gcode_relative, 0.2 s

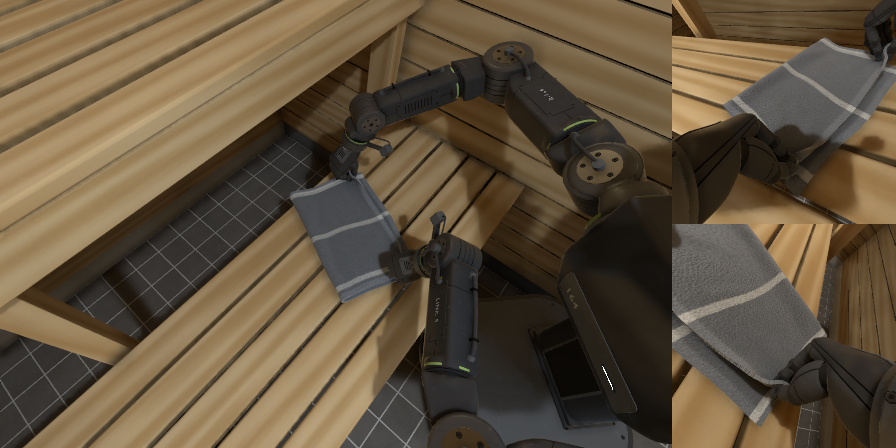R 426 -491 35, -28 -22 -94, 85 40 -34, 0, tips 12 29 106, 17 42 105, 3 43 106, -11 38 103, -24 40 92. L 325 -241 34, -31 -41 -86, -94 -1 35, 0, tips 12 -31 105, 17 -37 104, 3 -42 105, -11 -38 103, -23 -40 92. Camera 520 92 756, -5 -52 -85, -100 8 1

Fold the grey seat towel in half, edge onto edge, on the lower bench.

T1 G91 G1 X14.2 Y6.4 Z41.3 A-0.6 B-0.5 C-0.2 S0.0
T2 G91 G1 X12.0 Y3.6 Z26.6 A-0.1 B-0.2 C-0.2 S0.0
